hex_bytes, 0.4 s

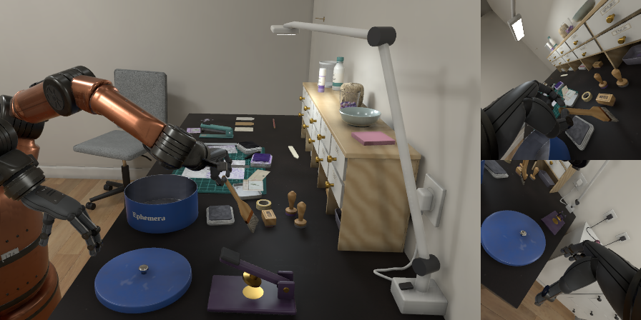R -297 386 599, 0 100 0, 100 0 -8, 81, tips 13 -10 103, 18 89 104, 3 90 105, -11 90 102. L -31 385 882, 29 92 27, -32 36 -88, 3, tips 15 -27 91, 16 -47 92, 5 -38 52, -9 -36 47. Camera 1291, 0 35 93, 100 -1 0

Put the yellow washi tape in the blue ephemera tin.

80480780180080080000080080080080080080080080080080080080093498A9F7593A176B3FF48037C77EC8018197F5800800800800800800
